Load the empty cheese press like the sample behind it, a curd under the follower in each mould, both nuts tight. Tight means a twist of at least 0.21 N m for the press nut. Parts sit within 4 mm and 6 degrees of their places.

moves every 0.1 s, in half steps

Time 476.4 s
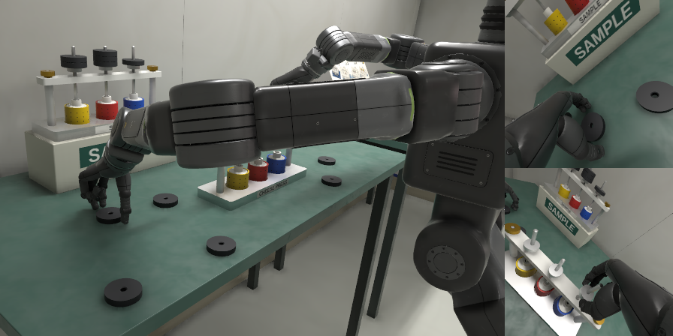C520 R527559519496600498409497541024t514526624i524565626m506566625r490543556l478542551e614514559 L438598443500600500578500437075t515498624i524408625m506408625r490460566l479461560e496527363

R503508499
R503508499
R503508499
R504508500
R503508502e500498500
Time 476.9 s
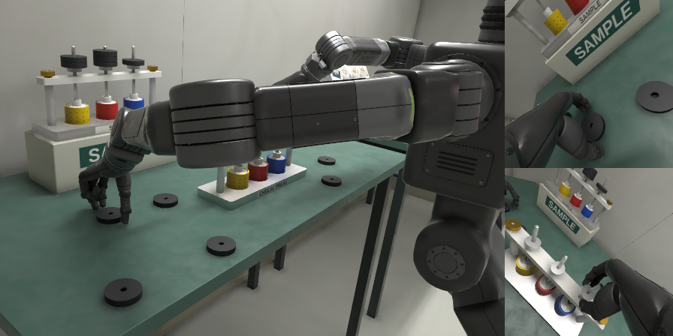C520 R527562519496600498409497541024t514526624i524565626m506566625r490543556l478542551e614515559 L438598443500600500578500437075t515498624i524408625m506408625r490460566l479461560e496527363

R503508502
R504508500
R503506499
R503510499
R502508501
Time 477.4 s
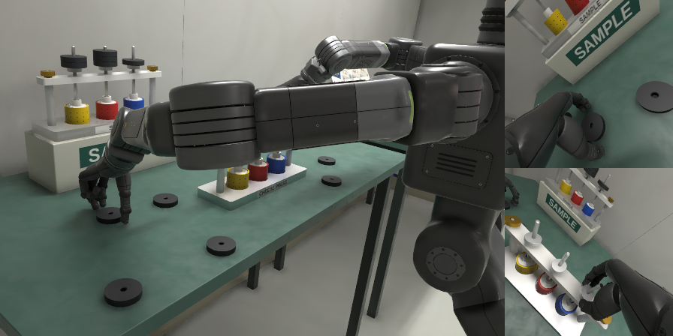C520 R527565519496600498409497541024t514526624i524565626m506566625r490543556l478542551e614516559 L438598443500600500578500437075t515498624i524408625m506408625r490460566l479461560e496527363

R502504501
hold
R503498499
hold
hold
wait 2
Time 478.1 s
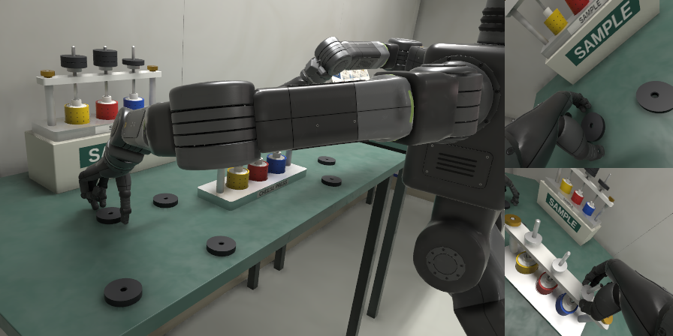C520 R527565519496600498409497541025t514526624i524565626m506566625r490543556l478542551e614516559 L438598443500600500578500437075t515498624i524408625m506408625r490460566l479461560e496527363

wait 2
Rt502510498i499494498m500496499
Rt500502500i500499500m500499500
Rt500499500i500501500m500501500
Rt500499500i500502500m500502500
Rt500498500i500502500m500502500
Rt500498500i500503500m500503500
Rt500493500i500509500m500507500r500499502l500499502
Rt501489500i500513500m500512500r500497504l501498503
Rt501485500i499516500m500516500r500498506l501498506
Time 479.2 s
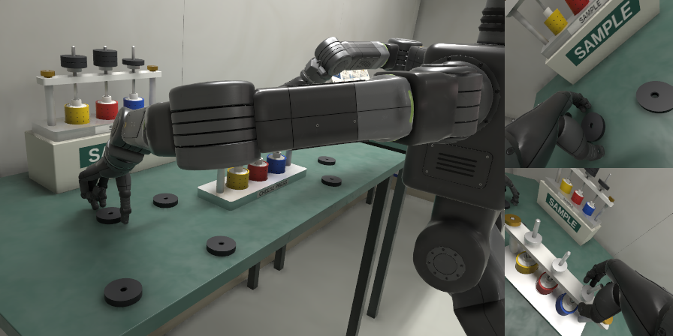C520 R527565519496600498409497541043t514518625i524575626m506575625r490541558l478541553e614516559 L438598443500600500578500437075t515498624i524408625m506408625r490460566l479461560e496527363

Rt501483500i499516500m501517500r500499504l500499504
Rt500489499
Ri500506499r500500502l500500502
Rt500498500
Rr500500502
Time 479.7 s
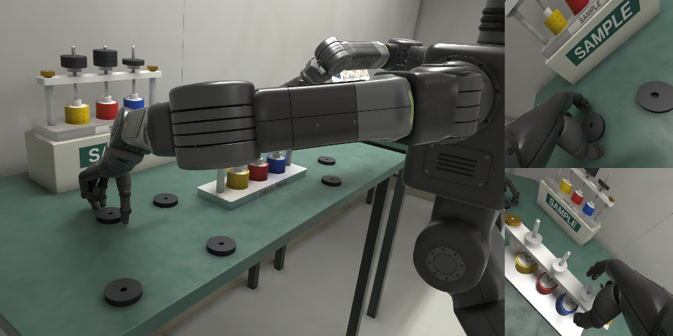C520 R527565519496600498409497541075t515502624i523592625m507592625r490540564l478540558e614516559 L438598443500600500578500437075t515498624i524408625m506408625r490460566l479461560e496527363

Rr500500502l500500501
Rr500500502
hold
Rl501499501
hold
R503494502e501490498 Le500488504
R503486502
R503474499
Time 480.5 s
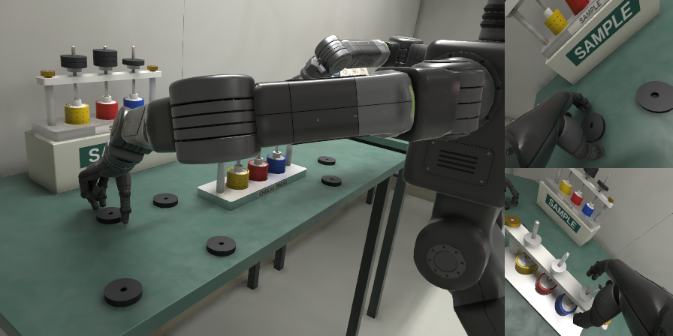C520 R527564519495600498409497541075t515501625i523592625m507592625r490540566l479539560e614514559 L438598443500600500578500437075t515498624i524408625m506408625r490460566l479461560e495525363

R504460498
R506436499
R512420503
R531422508500498500500e529458502
R559442512501490498500 Le500502500
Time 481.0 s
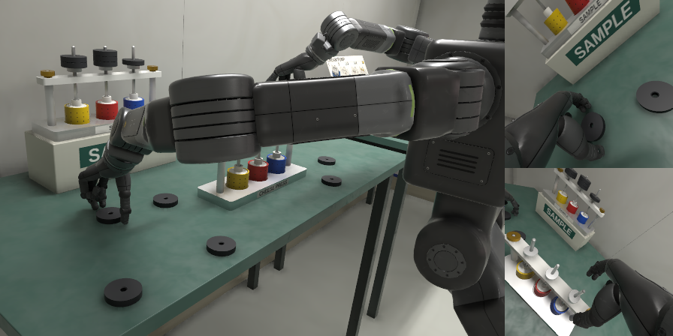C520 R529550519495600498409497541075t515502625i524592625m507592625r490540566l479539560e617507559 L438598443500600500578500437075t515498624i524408625m506408625r490460566l479461560e496525363

R582470517501482498500
R594500520501480498500
R594512520501480498500
R592530516501480498500e608522506
R583546511501478498500e604526498
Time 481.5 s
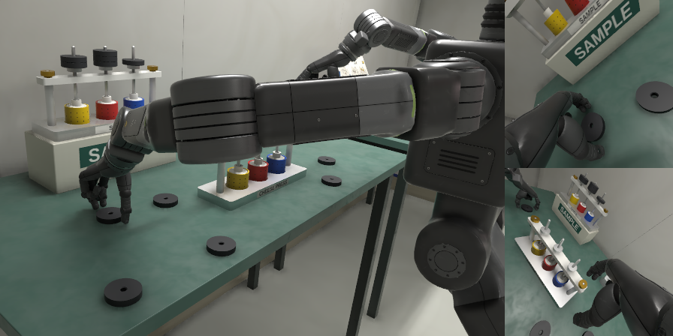C520 R552548524497600499403497525075t515502625i524592625m507592625r490540566l479539560e643510563 L438598443500600500578500437075t515498624i524408625m506408625r490460566l479461560e496526363

R568562501501478498500e585532493
R552578493499480497500
R538584486501480498500
R526590481501480498500
R517588480501482498500
